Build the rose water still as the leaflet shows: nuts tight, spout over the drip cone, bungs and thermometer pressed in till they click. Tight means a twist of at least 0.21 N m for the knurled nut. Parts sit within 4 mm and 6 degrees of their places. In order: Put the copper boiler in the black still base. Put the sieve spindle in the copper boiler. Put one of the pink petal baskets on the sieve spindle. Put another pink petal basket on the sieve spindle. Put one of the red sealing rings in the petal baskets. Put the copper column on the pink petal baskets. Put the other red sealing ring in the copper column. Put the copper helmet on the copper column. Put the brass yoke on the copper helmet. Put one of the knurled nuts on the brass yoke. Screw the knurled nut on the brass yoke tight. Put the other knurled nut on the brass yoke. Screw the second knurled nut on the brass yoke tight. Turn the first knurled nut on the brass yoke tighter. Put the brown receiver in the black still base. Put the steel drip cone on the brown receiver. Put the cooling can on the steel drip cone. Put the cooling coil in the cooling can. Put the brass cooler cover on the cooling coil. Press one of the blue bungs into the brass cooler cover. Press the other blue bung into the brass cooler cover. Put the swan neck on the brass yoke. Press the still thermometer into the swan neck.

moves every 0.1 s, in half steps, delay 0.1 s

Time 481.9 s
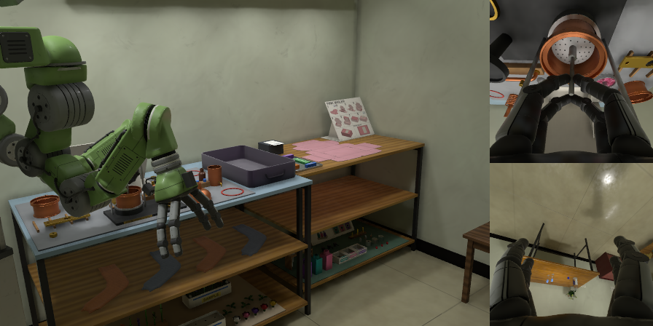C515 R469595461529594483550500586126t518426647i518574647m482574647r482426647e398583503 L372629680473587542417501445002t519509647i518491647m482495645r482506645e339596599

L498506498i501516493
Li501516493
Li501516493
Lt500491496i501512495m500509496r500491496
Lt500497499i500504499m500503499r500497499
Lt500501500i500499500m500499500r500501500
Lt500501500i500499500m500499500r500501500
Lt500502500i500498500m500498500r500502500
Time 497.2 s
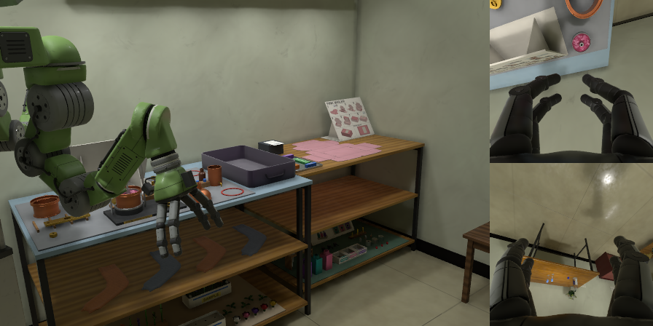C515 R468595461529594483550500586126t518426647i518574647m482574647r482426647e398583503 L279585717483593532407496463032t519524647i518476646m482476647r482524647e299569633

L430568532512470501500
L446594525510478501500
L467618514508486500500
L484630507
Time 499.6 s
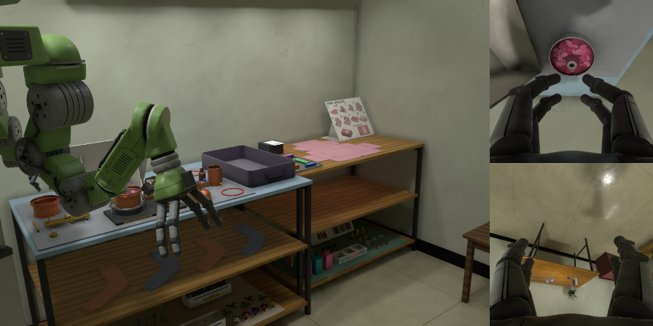C515 R468595461529594483550500586126t518426647i518574647m482574647r482426647e398583503 L264645724476590535418500443032t519524647i518476646m482476647r482524647e295585627

L500546496
L498540498
L498526498
hold
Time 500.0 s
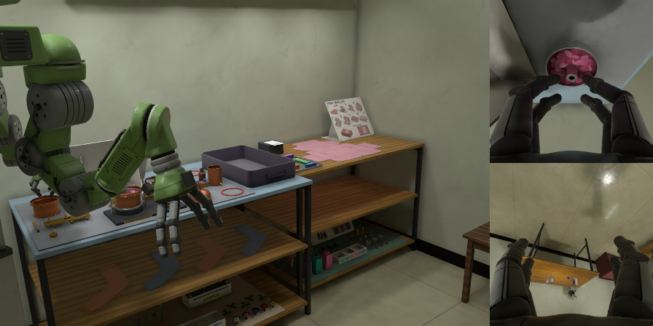C515 R468595461529594483550500586126t518426647i518574647m482574647r482426647e398583503 L264653724476591535418500443032t519524647i518476646m482476647r482524647e294584628

hold
hold
hold
Lt500497500i500502500m500503500r500497500
Lt500494500i500505500m500505500r500495500
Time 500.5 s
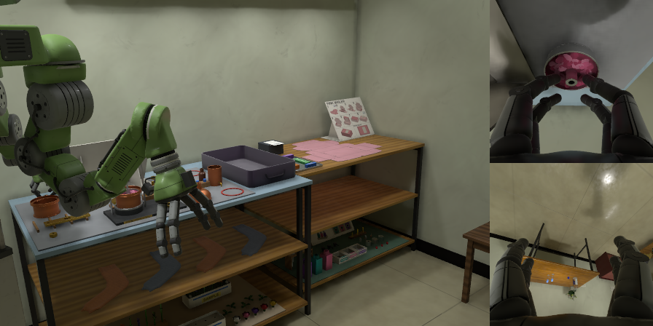C515 R468595461529594483550500586126t518426647i518574647m482574647r482426647e398583503 L264655724476590535418500443032t519524647i518476646m482476647r482524647e294584628

L500496498m500505500r500495500
L502496498500502500500t500494500i500505500m500505500r500495500
Lt500494500i500505500m500505500r500495500
Lt500495500i500505500m500505500r500495500
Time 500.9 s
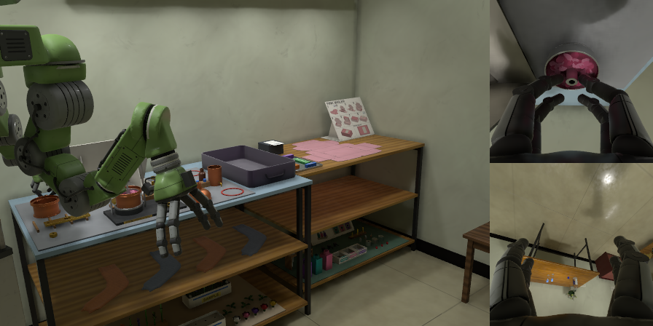C515 R468595461530594483550500586126t518426647i518574647m482574647r482426647e398583503 L264655724476591535417500444020t519517647i518481646m482482647r482518647e294584628

Lt500494500i500505500m500505500r500495500
Lt500499500i500500501m500505500r500495500
Li500499500m500505500r500495500
Lt500500499i500500499m500505500r500495500
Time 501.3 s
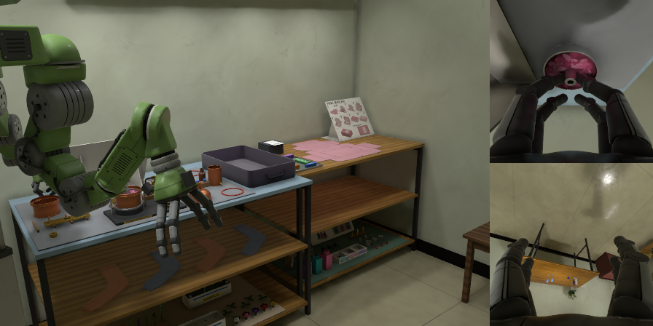C515 R468595461530594483550500586126t518426647i518574647m482574647r482426647e398583503 L264655724476591535417500444015t519514648i518483647m482487647r482513647e294584628

Lm500505500r500495500
L500496498500498500500m500505500r500495500
Lt500498499m500501499r500499499
Lt500494498i500508498m500506497r500494497
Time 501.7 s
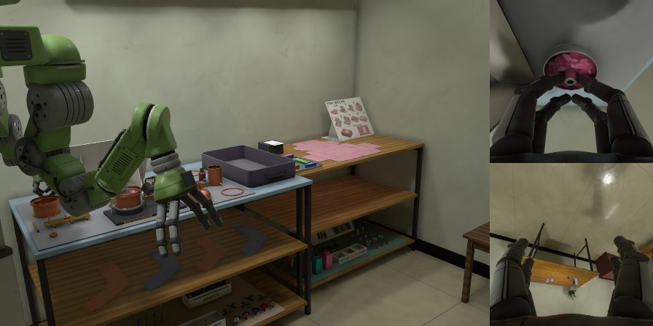C515 R468595461530594483550500586126t518426647i518574647m482574647r482426647e398583503 L264655724476591535418500443016t519514647i518482647m482493647r482507647e294584628

Lt500490496i500514495m500512494r500488494
Lt500488495i500518493m500515492r500485492
Lm500514493r500486493
Lm500514493r500486493
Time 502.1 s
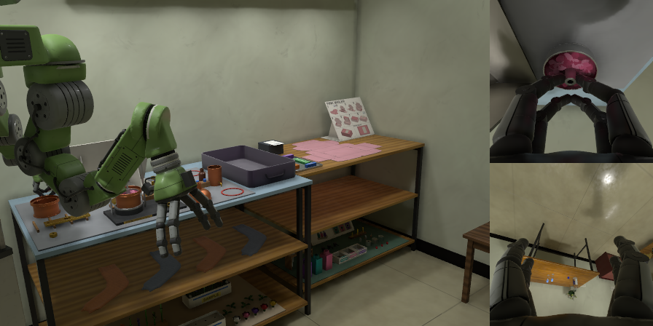C515 R468595461530594483550500586126t518426647i518574647m482574647r482426647e398583503 L264654724476591535418500443012t519512646i518484646m482494645r482506645e294583628

hold
L500494498
L502480498
L502460496
L504438492
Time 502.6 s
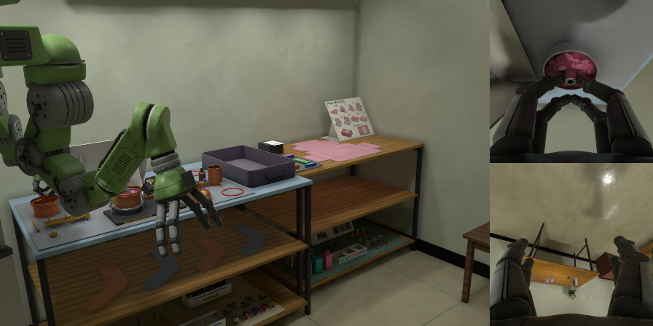C515 R468595461530594483550500586126t518426647i518574647m482574647r482426647e398583503 L264652724476591535418500443011t519512646i518484646m482495645r482505645e295584628

L507424482500498500500
L519418455500494500500
L530422426500490498500
L542430406498486498500
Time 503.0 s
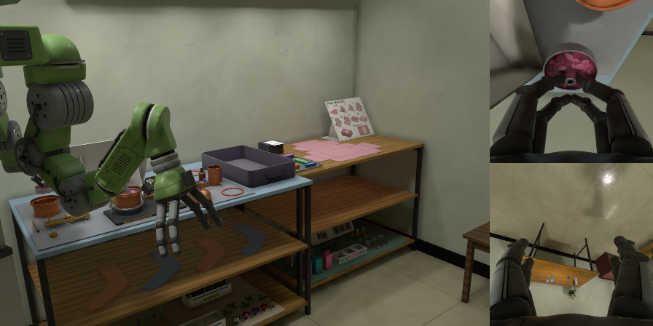C515 R468594461530594483550500586126t518426647i518574647m482574647r482426647e398583503 L267637718475590535419500441011t519512646i518484646m482495645r482505645e296588623

L548434403498484500500
L560438405498482500500
L575442414500480500500
L590446429500476500500
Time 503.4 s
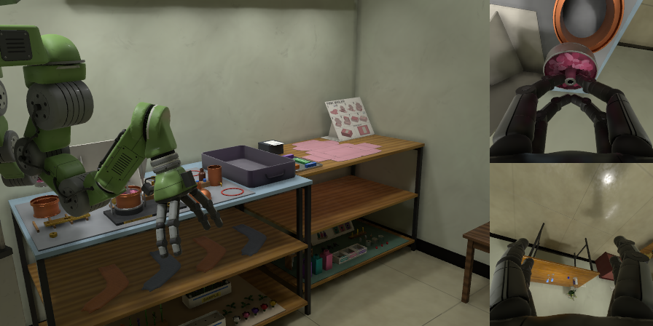C515 R468595461530594483550500586126t518426647i518574647m482574647r482426647e398583503 L278624699472590533426501433011t519512646i518484646m482495645r482505645e302597610

L602450440500476500500
L609456448498476500500
L611464451498478500500
L609474454496480500500
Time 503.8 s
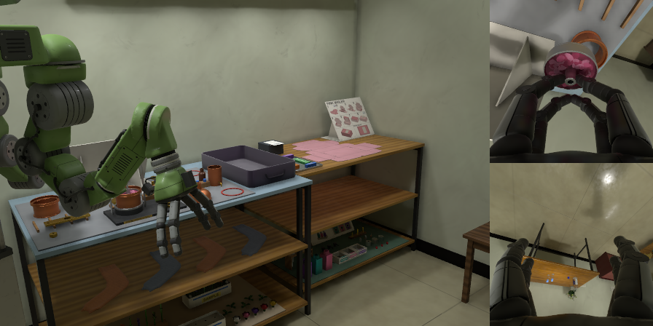C515 R469595461529594483550500586126t518426647i518574647m482574647r482426647e398583503 L298614687466590529438502422011t519512646i518484646m482495645r482505645e311598604

L603482458496482500500
L580488469496486500500
L555492477496490498500
L527496488
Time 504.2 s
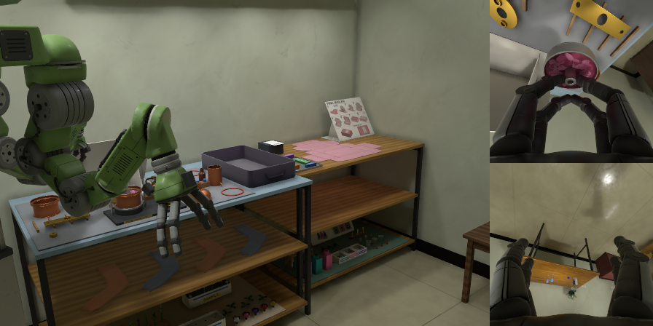C515 R469595461529594483550500586126t518426647i518574647m482574647r482426647e398583503 L317611680463590523447500415011t519512646i518484646m482495645r482505645e319594602

hold
L498498498
hold
hold
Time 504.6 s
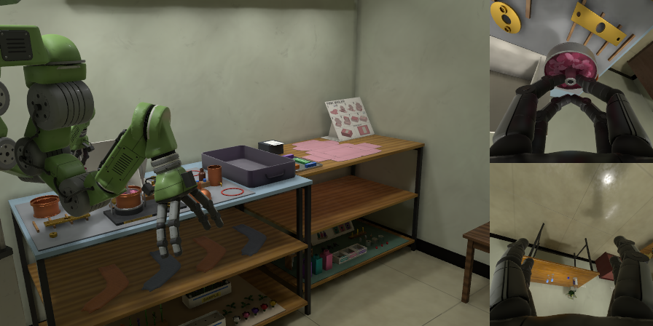C515 R469595461529594483550500586126t518426647i518574647m482574647r482426647e398583503 L319610679464591522448500415011t519512646i518484646m482495645r482505645e320592602

hold
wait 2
L498500500
hold
hold
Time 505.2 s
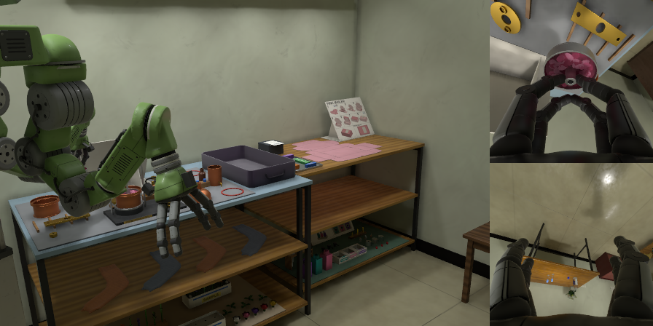C515 R469595461529594483550500586126t518426647i518574647m482574647r482426647e398583503 L319610679464591522448500415011t519512646i518484646m482495645r482505645e320592602

L498498498
hold
B504498501
B514493504
B525487508
L508502504500500502500 B530484510
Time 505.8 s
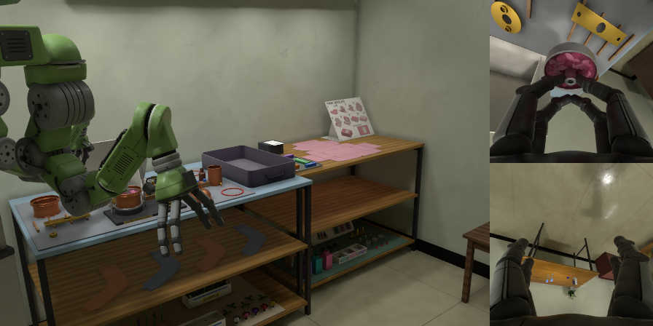C515 R470594462530594483550499587126t518426647i518574647m482574647r482426647e400583505 L320610679464591522448500414011t519512646i518484646m482495645r482505645e322592603

B524487508
B512494504
L492496494
hold
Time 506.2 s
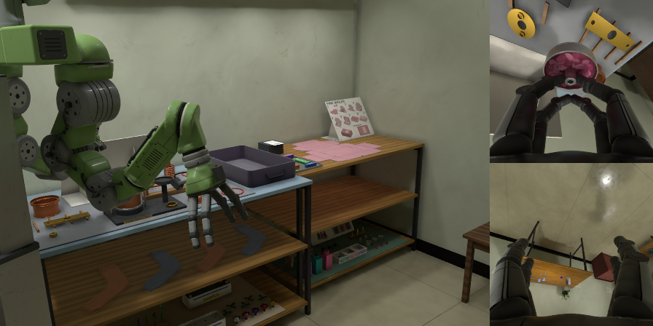C515 R484596472529594483548501588126t518426647i518574647m482574647r482426647e410583511 L329611686462590521450499413011t519512646i518484646m482495645r482505645e330592608

hold
hold
hold
hold
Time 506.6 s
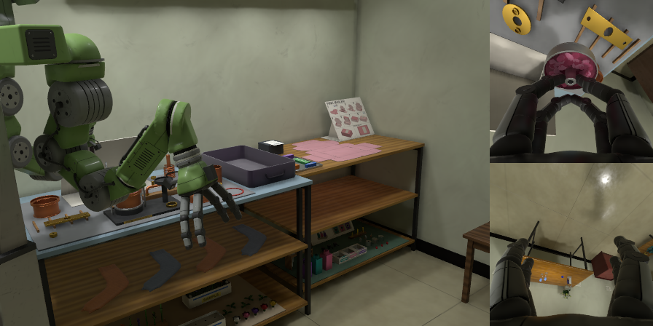C515 R479594470530594484548499588126t518426647i518574647m482574647r482426647e410583511 L325610683463591521450501413011t519512646i518484646m482495645r482505645e329592607

hold
hold
hold
L494494496
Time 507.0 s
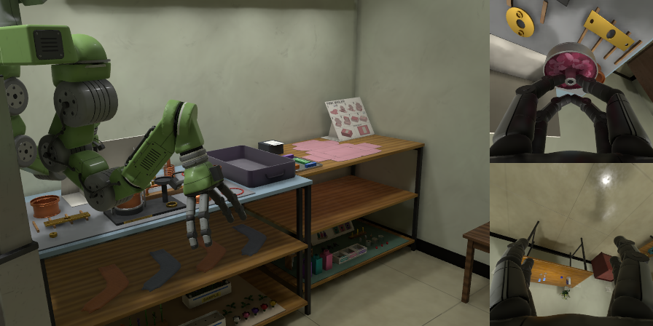C515 R482595471530594484548500588126t518426647i518574647m482574647r482426647e410583511 L327611685463590521450500413011t519512646i518484646m482495645r482505645e329592608

L498480500
L502466502
L514462503500502498500
Re500502500 L532472504500506498500e510466501
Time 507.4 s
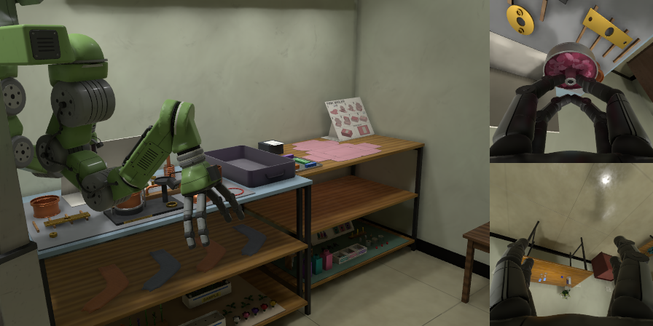C515 R481595471530594484548500588126t518426647i518574647m482574647r482426647e410583511 L326607685463590521450500413011t519512646i518484646m482495645r482505645e329589608

L561488512502516498500e522480505
L591504517502524498500e532490506
L615512513502532500500e542496509
L628510504500534500500e548496505
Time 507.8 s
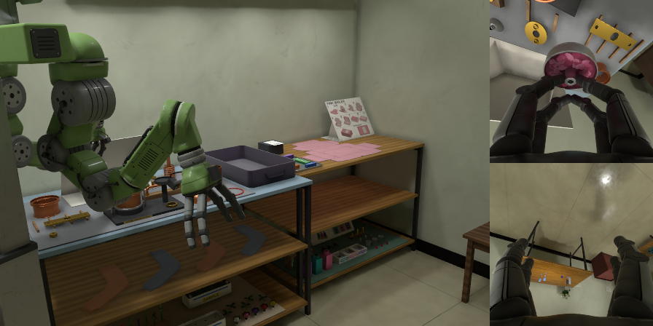C515 R481595470530594484548500588126t518426647i518574647m482574647r482426647e410583511 L338604687466591525442501418011t519512646i518484646m482495645r482505645e333584609

L619510481498532500500e543500491
L603512460500526500500e533506478
L577518453500518500500
L553524459500512498500
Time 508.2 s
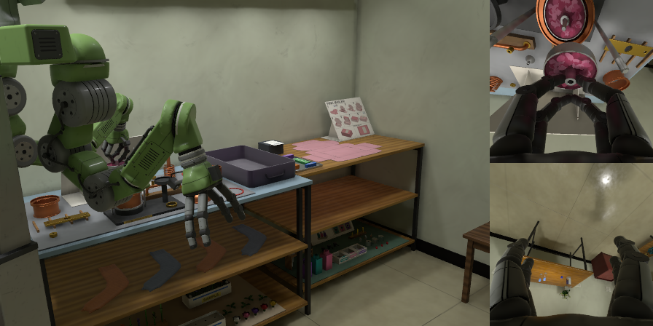C515 R481595471530594484548500588126t518426647i518574647m482574647r482426647e410583511 L363607685471591531426499433011t519512646i518484646m482495645r482505645e342584607

L528532476
L508538492
L500526500
hold
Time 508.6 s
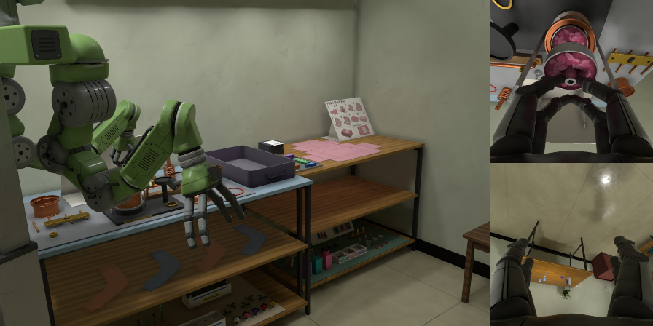C515 R481595470530594484548500588126t518426647i518574647m482574647r482426647e410583511 L370614680473591533423500437011t519512646i518484646m482495645r482505645e344588604

hold
L498498498
hold
hold
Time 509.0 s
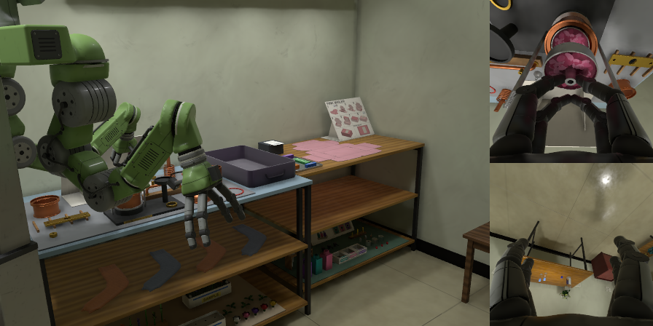C515 R481595471530594484548500588126t518426647i518574647m482574647r482426647e410583511 L370615680473591532423500437011t519512646i518484646m482495645r482505645e343589604

hold
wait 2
L498502502502500502500
L500506504502500504500
L500506502
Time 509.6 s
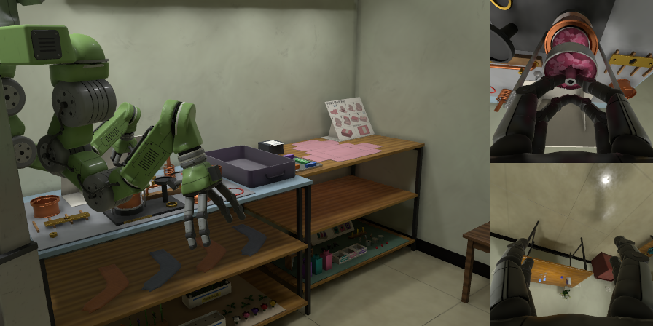C515 R481595471530594484548500588126t518426647i518574647m482574647r482426647e410583511 L370615680473590533423500437011t519512646i518484646m482495645r482505645e344589604

hold
hold
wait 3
L498500498
L498504498
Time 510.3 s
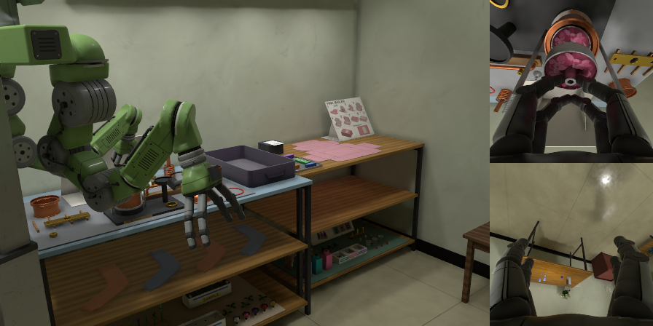C515 R481595471530594484548500588126t518426647i518574647m482574647r482426647e410583511 L371616681472590533423499437011t519512646i518484646m482495645r482505645e344589604

L496506498
L496504498
L498504498
L500504498
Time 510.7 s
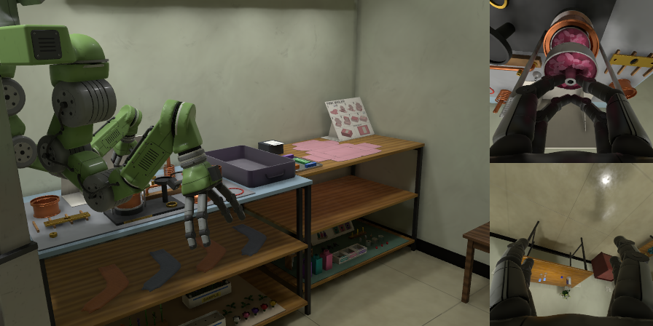C515 R481595471530594484548500588126t518426647i518574647m482574647r482426647e410583511 L370617680472590533423499437011t519512646i518484646m482495645r482505645e344590603

hold
hold
hold
L496516498
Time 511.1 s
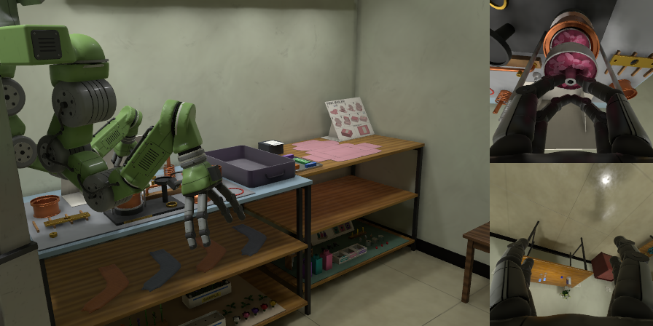C515 R481595471530594484548500588126t518426647i518574647m482574647r482426647e410583511 L371618680471590533423499437011t519512646i518484646m482495645r482505645e344590603

L496534498
L496544496
L498540498
L498526498
